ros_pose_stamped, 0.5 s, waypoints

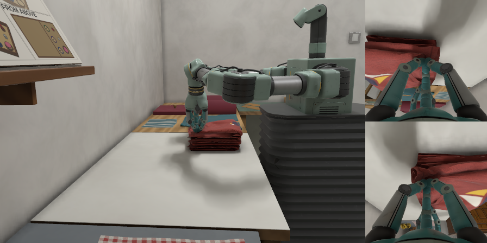R 510 -60 94, 1 21 -98, -85 52 11, 0, tips 0 -5 148, 6 4 148, -4 4 149. L 510 68 93, 0 -21 -98, 84 54 -12, 0, tips 0 4 148, 4 -5 148, -6 -4 147. Base. Camera 501 1302 368, 5 -98 -20, -100 -5 -2
right_pose: {position: {x: 0.5100, y: -0.0599, z: 0.0937}, orientation: {x: -0.482, y: 0.870, z: 0.091, w: 0.054}}
right_gripper: {position: 0.0000}
right_thumb: {thumb_x: 0.0000, thumb_y: -0.0047, thumb_z: 0.1478}
right_index: {index_x: 0.0058, index_y: 0.0036, index_z: 0.1482}
right_middle: {middle_x: -0.0044, middle_y: 0.0042, middle_z: 0.1489}
left_pose: {position: {x: 0.5098, y: 0.0676, z: 0.0931}, orientation: {x: 0.473, y: 0.875, z: -0.093, w: 0.048}}
left_gripper: {position: 0.0000}
left_thumb: {thumb_x: 0.0000, thumb_y: 0.0041, thumb_z: 0.1483}
left_index: {index_x: 0.0045, index_y: -0.0048, index_z: 0.1478}
left_middle: {middle_x: -0.0058, middle_y: -0.0040, middle_z: 0.1471}
base: {forward: 0.0000, left: 0.0000, turn_left: 0.000}

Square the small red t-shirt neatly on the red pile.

right_pose: {position: {x: 0.5184, y: -0.0611, z: 0.1021}, orientation: {x: -0.482, y: 0.870, z: 0.087, w: 0.054}}
right_gripper: {position: 0.0390}
right_thumb: {thumb_x: 0.0000, thumb_y: 0.0213, thumb_z: 0.1308}
right_index: {index_x: -0.0251, index_y: -0.0146, index_z: 0.1215}
right_middle: {middle_x: 0.0280, middle_y: -0.0159, middle_z: 0.1202}
left_pose: {position: {x: 0.5184, y: 0.0678, z: 0.1020}, orientation: {x: 0.473, y: 0.875, z: -0.093, w: 0.048}}
left_gripper: {position: 0.0351}
left_thumb: {thumb_x: 0.0000, thumb_y: -0.0222, thumb_z: 0.1307}
left_index: {index_x: -0.0237, index_y: 0.0142, index_z: 0.1221}
left_middle: {middle_x: 0.0232, middle_y: 0.0130, middle_z: 0.1231}
base: {forward: 0.0000, left: 0.0001, turn_left: 0.000}
